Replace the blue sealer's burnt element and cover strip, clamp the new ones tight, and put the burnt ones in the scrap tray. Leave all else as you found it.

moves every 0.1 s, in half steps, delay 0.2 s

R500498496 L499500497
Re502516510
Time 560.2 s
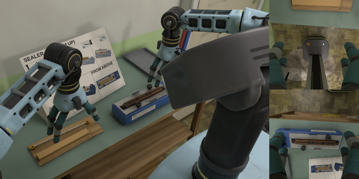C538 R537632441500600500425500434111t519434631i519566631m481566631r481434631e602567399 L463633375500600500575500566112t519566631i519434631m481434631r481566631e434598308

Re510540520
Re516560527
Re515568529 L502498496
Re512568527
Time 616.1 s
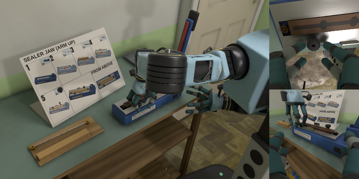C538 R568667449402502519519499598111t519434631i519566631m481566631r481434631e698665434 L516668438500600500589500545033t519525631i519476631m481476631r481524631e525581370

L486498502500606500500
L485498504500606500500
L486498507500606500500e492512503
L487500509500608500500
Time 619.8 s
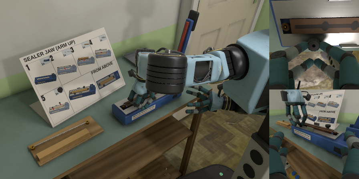C538 R568667449402502519519499598111t519434631i519566631m481566631r481434631e698665434 L517668439500600500577500564019t519517631i519481631m481491628r481508628e525581370

L510500511498414499500r500494498e488512508
L508500512500414500500i500514495m500504498r500496498
L508498512500416500500i500513496m500501500r500499500
L505498513500416500500t499492498i500512496m500500501
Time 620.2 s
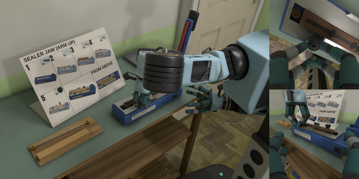C538 R568667449402502519519499598111t519434631i519566631m481566631r481434631e698666435 L518668441500600499530501595019t519517631i519482631m481493627r481507627e522583372

L502498514500414500500i500511496m500499501r500501500
L500500513500414500500t500493498i500510496r500502500
L500500513500414500500t500494498i500508497m500498501r500503501
L499498513500414500500t500495499i500506498m500496501r500504502e490512507
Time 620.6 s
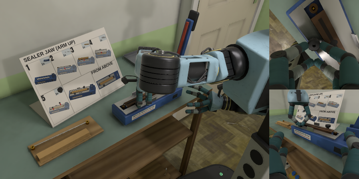C538 R568667449402502519519499598111t519434631i519566631m481566631r481434631e698666435 L518668443500600500487500599019t518517631i519482631m481492628r481507628e521584373

L497498512500414500500m500496501r500504502
L495500511500414500500i500507498r500502501
L493500510500414500500t500494498m500499500
L494500508500414500500
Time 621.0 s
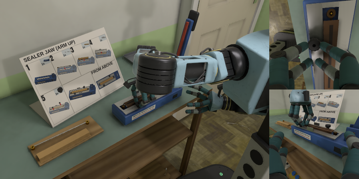C538 R568667449402502519519499598111t519434631i519566631m481566631r481434631e698666435 L517668445500600500440500580020t518518632i519482631m481489629r481511629e519585374

L492500507500414500500
L491500505500414500500m500501500r500499500
L489500504500414500500t500492497i500509497m500503499r500497498
L488500501500414500500t500490497i500511496m500504498r500496498e498506499
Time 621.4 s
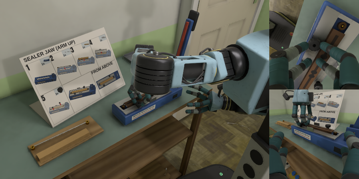C538 R568667449402502519519499598111t519434631i519566631m481566631r481434631e698666435 L516668447500600500409500541020t518518632i519482631m481488629r481511629e518586376

L489500499500414500500t500491497
L490498498500414500500t500490497i500512496m500504499r500496499
L490498498500414500500i500513496m500503499r500497499
L491496496500414500500
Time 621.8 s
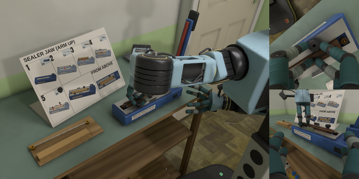C538 R568667449402502519519499598111t519434631i519566631m481566631r481434631e698666435 L513668447500600500400500492019t518518631i519483631m481491628r481508628e518587376

L492496494499414502500i499512496m500501500
L493496492499414502500t501491497i499510496m500499500r500501500
L494496493500432500500t501492498i499508497m500498501r500502501
L498496495500460500500t501493498i499507497m500497501r500503501
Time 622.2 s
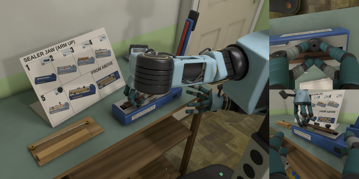C538 R568667449402502519519499598111t519434631i519566631m481566631r481434631e698666435 L511668446500600499417500445019t518518631i519483631m481493627r481507628e518586376

Lt500494498i499507498m500497501r500503501
L503498499i499507498m500497501r500503501
Li499507498
L502498501500500500500t500492498i499509497m500501500r500499500
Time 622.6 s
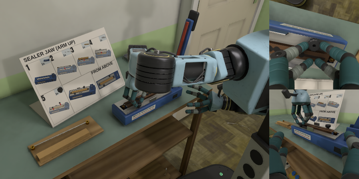C538 R568667449402502519519499598111t519434631i519566631m481566631r481434631e699666435 L510668445500600500437500422020t519518632i519482631m481490628r481509628e519585375

Lt500491497i499511496m500503499r500497499
Li499512495m500504498r500496498
Li499511496m500503499r500497499
Lt501492498i499510497m500500501r500500499
Lt500495498i499506498m500499500r500501500
Lt500499499i500502499
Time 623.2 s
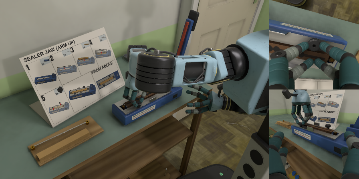C538 R568667449402502519519499598111t519434631i519566631m481566631r481434631e698666435 L510668445500600500437500422021t518519631i519481631m481491628r481508628e519585375

Lt500501500i500499500m500499500r500501501
Lt500503500i500497500m500497500r500503501
Lt500505500i500495500m500493501r500507501
L503498499t500506500i500493500m500489502r500511502
Lt500504500i500497500m500489502r500511502
Lt500501500m500491502r500509502
L504500502500508500500
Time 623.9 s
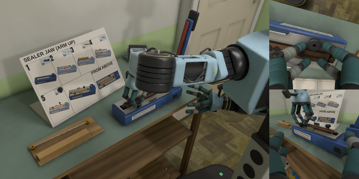C538 R568667449402502519519499598111t519434631i519566631m481566631r481434631e698666435 L510668445500600500437500422032t518524632i519476631m481484629r481516629e519585375

L506500505500538500500r500504501e496510500
L511502510500572500500m500498501
L515502511500596500500
L518502508500604500500
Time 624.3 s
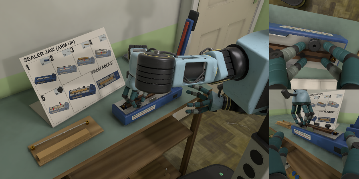C538 R568667449402502519519499598111t519434631i519566631m481566631r481434631e698666435 L510668446500600499428500430032t518524632i519476631m481477631r481523631e519585375

L519500507500606500500
L518500504500606500500
L517498501500606500500
L517498497500606500500e503502495
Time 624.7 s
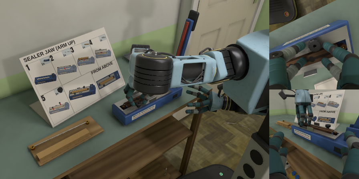C538 R568667449402502519519499598111t519434631i519566631m481566631r481434631e698666435 L513668447500600499401500483032t518524632i519476631m481476631r481524631e518586376

L518498495500608500500
L517498492501608498500
L516500490501608498500
L515500487500606500500
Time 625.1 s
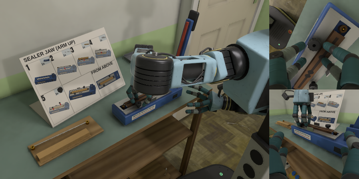C538 R568667449402502519519499598111t519434631i519566631m481566631r481434631e698665434 L516668447500600500411500545032t518524632i519476631m481476631r481524631e518586376

L515500487500606500500
L511500485500606500500
L509500485500606500500e513494486
L506500483500608500500
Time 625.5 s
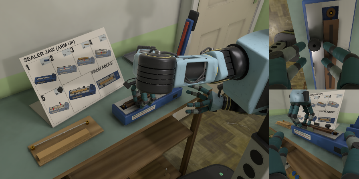C538 R568667449402502519519499598111t519434631i519566631m481566631r481434631e698665434 L518668444500600500454500589032t518524632i519476631m481476631r481524631e519585374

L501498483500608500500
L499498484500608500500
L496498485500606500500
L493498486500606500500
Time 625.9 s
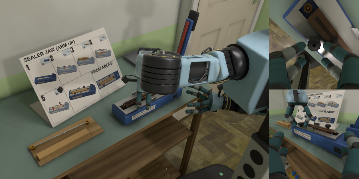C538 R568667449402502519519499598111t519434631i519566631m481566631r481434631e698665434 L519669441500600500516500599032t518524632i519476631m481476631r481524631e522583372

L491498487500606500500e511498490
L488498488500608500500
L487500490500608500500
L486500491500608500500
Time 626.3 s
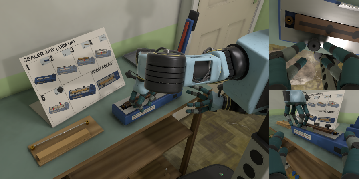C538 R568667449402502519519499598111t519434631i519566631m481566631r481434631e698665434 L517668439500600500571500570032t518524632i519476631m481476631r481524631e524581370

L486500496500606500500
L486498498500606500500
L484498501500606500500e496510500
L483498503500608500500
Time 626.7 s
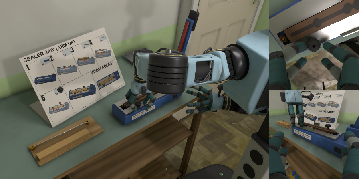C538 R568667449402502519519499598111t519434631i519566631m481566631r481434631e698665434 L514669438500600500599500515032t518524632i519476631m481476631r481524631e525581369

L483498508500608500500
L487500509500608500500
L490500511500606500500
L492500512500598500500
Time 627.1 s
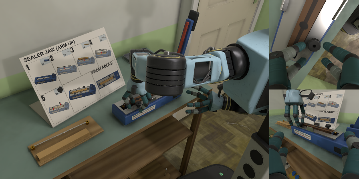C538 R568667449402502519519499598111t519434631i519566631m481566631r481434631e698665434 L511668438500600500588500453032t518524632i519476631m481476631r481524631e524582369

L496498509499568502500
L500498504499536502500
hold
hold
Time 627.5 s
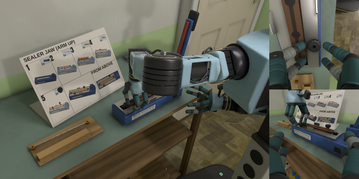C538 R568667449402502519519499598111t519434631i519566631m481566631r481434631e698665434 L510668440500600500554500416032t518524632i519476631m481476631r481524631e522583371

hold
Lt500494500i500505500m500505500r500495500
hold
Lt500494500i500505500m500505500r500495500
Lt500498500
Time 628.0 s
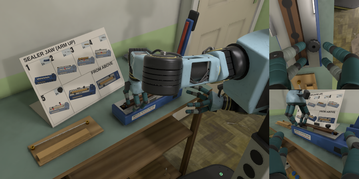C538 R568667449402502519519499598111t519434631i519566631m481566631r481434631e698665434 L510668440500600500552500414030t518523632i519477631m481477631r481523631e522583371

Lt500495498i500507498m500507498r500494498
Lt500491496i500514495m500512495r500488495
L502500501500494500500t500488495i500518492m500516493r500484493
L503498497500470500500i500518493r500488495e504504495
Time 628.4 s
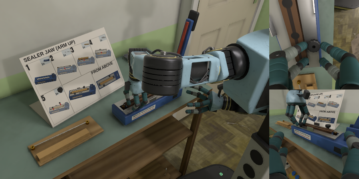C538 R568667449402502519519499598111t519434631i519566631m481566631r481434631e698665434 L510668440500600500552500414023t518519631i519480631m481482631r481518631e522583371

L507498494500442500500t500488496i500520493m500509497r500491497
L509496491500424500500t500487496
L511496490500416500500m500506498
L513498491500414500500t500485494i500522490m500509496r500492496
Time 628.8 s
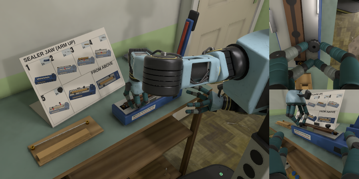C538 R568667449402502519519499598111t519434631i519566631m481566631r481434631e698665435 L510669439500600500564500423020t518517631i519481631m481494626r481506626e523584371

L514498493500414500500i500523490
L514496493500414500500t500488495i500520492m500506497r500495497e507498494
L515496496500414500500t500490496i500517493m500503498r500497498
L516498499500414500500t500491497i500516494m500502499r500498499
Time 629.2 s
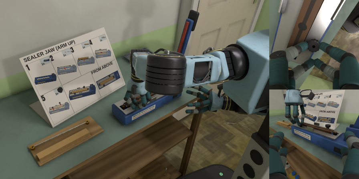C538 R568667449402502519519499598111t519434631i519566631m481566631r481434631e698666435 L512668438500600499593500463019t518516631i519481631m481494627r481506627e524582370

L516498499500414500500m500501499
L517498501500414500500t500490497i500517494m500503499r500497499
L516498503500416500500t500489496i500518493m500504498r500496498
L515498505500416500500
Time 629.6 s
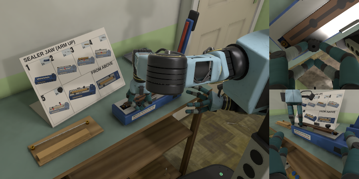C538 R568667449402502519519499598111t519434631i519566631m481566631r481434631e698665434 L514668438500600500599500513019t518517631i519481631m481494627r481507627e525582369

L515498507500414500500t500490497i500517494r500497499e495506502
L514498509500414500500m500503499
L514498509500414500500
L513498510500414500500t500491496i500516494m500502499r500498499
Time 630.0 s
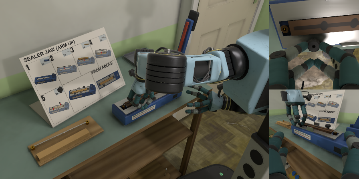C538 R568667449402502519519499598111t519434631i519566631m481566631r481434631e698665434 L516668439500600500581500559019t518517631i519481631m481494627r481507627e524581370

L510498511500414500500t500491497i500514495m500501500r500499500
L509498513500416500500t500492497i500513495m500499500r500501500
L508498512500416500500i500514495m500501500r500499500
L507498514499414502500
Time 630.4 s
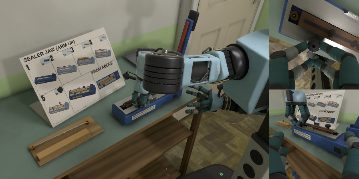C538 R568667449402502519519499598111t519434631i519566631m481566631r481434631e698665434 L518668440500600500542500591019t518517631i519481631m481493627r481507627e523582371

L504498515499414502500t500491497i500515494m500503499r500497499e487514509
L502500514500414500500i500516494
L502500514500414500500i500515495r500498499
L500500513500414500500i500514495m500501499r500499499
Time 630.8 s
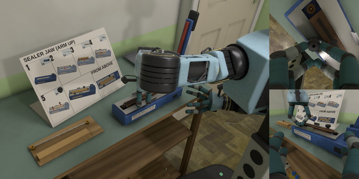C538 R568667449402502519519499598111t519434631i519566631m481566631r481434631e698665434 L518668443500600500493500600019t518517631i519481631m481493627r481507627e521583373

L499500513500414500500
L499498513500416500500t500492498i500513496
L497498512500416500500t500491497i500513495
L493498510500414500500t500490496i500515494m500503499r500497499
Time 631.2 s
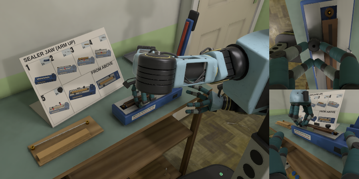C538 R568667449402502519519499598111t519434631i519566631m481566631r481434631e698665435 L517668445500600500445500584019t518517631i519482631m481493627r481507627e519585374

L491500509500414500500e494510504
L490500507500414500500r500498499
L490500507500414500500t501489496i500515494m500504498r500496498
L489500504500414500500t501487496i500517493m500506498r500494498
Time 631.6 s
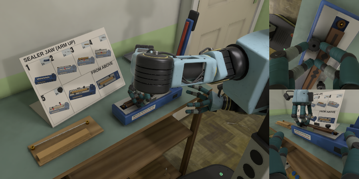C538 R568667449402502519519499598111t519434631i519566631m481566631r481434631e698665435 L516668447500600500412500547019t518517631i519482631m481493627r481507627e518586376

L490500502500414500500t500487495i500519492m500507497r500493497
L489498499500414500500t500486495
L490498498500414500500t500487495i500518493m500506497r500494497
L491496496499414502500t500488496i500517494m500505498r500495498e503500495
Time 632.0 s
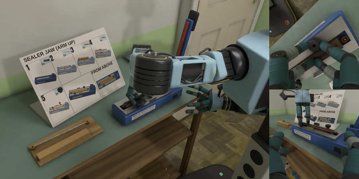C538 R568667449402502519519499598111t519434631i519566631m481566631r481434631e698666435 L514668447500600500400500498019t519518631i519483630m481494627r481506627e517586376

L492496494499414502500
L493496492500414500500t500489496i500515494m500504498r500496498
L493496492500422500500m500503498r500497498
L496496494500446500500t500490497i500513495m500502499r500498499
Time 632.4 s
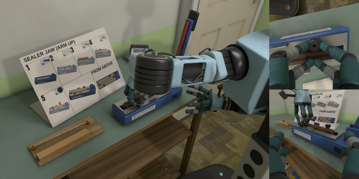C538 R568667449402502519519499598111t519434631i519566631m481566631r481434631e698666435 L511668446500600499414500450019t518518631i519483631m481494627r481506627e518586376

Lm500501499r500499499
L503496499500490500500m500502499r500498499
hold
hold
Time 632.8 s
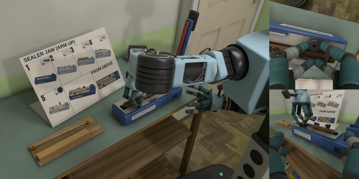C538 R568667449402502519519499598111t519434631i519566631m481566631r481434631e698666435 L510668445500600500436500423019t518518631i519483631m481493627r481507627e519585375

hold
Lt500495499i500506498m500501500r500499500
Lt500501500i500499500m500499500r500501500
Lt500502500i500498500m500498500r500502500
Lt500504500i500496500m500496500r500504500
Lt500506500i500493500m500489502r500510502
Li500495500m500488503r500512503
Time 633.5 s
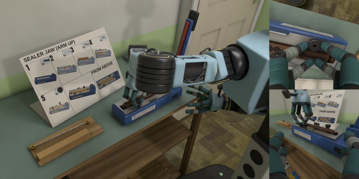C538 R568667449402502519519499598111t519434631i519566631m481566631r481434631e698665435 L510668445500600500437500422023t518520632i519481631m481492627r481508627e519585375

Lt501502500m500489503r500511503
Lm500492502r500508502
L503500503500522500500r500505501
L508502506500556500500
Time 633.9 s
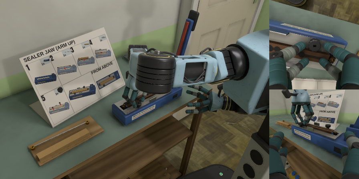C538 R568667449402502519519499598111t519434631i519566631m481566631r481434631e698666435 L510668445500600500437500422033t518525632i519476631m481480630r481520630e519585375

L514504509500586500500
L515502509500602500500m500499500
L518500508500606500500
L519498507500606500500e496510500
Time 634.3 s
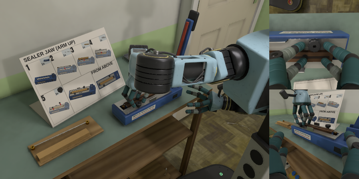C538 R568667449402502519519499598111t519434631i519566631m481566631r481434631e698666435 L511668446500600500415500447033t519525632i519476631m481477631r481523631e518585375

L521498503500606500500m500499500
L520498500500606500500
L520498496500608500500r500501500
L519498493500608500500
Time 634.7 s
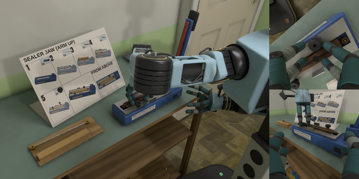C538 R568667449402502519519499598111t519434631i519566631m481566631r481434631e698665434 L514668447500600500400500507033t519525632i519476631m481476631r481523631e517587376

L516498490500608500500
L514500489500606500500
L512500488501606498500e510494487
L510500487501606498500
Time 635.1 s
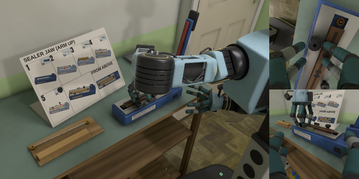C538 R568667449402502519519499598111t519434631i519566631m481566631r481434631e698665434 L517668446500600500424500565033t519525632i519476631m481476631r481524631e518586375

L508500484500606500500
L506500483500608500500
L504498482500608500500
L499498482500608500500
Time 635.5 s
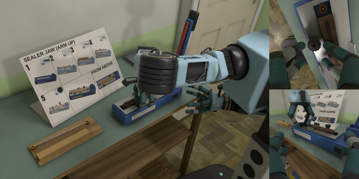C538 R568667449402502519519499598111t519434631i519566631m481566631r481434631e698665434 L518668443500600500476500597033t519525632i519476631m481476631r481524631e520584373

L497498483500606500500e516494485
L496498485500606500500
L493498486500606500500
L491498487500608500500
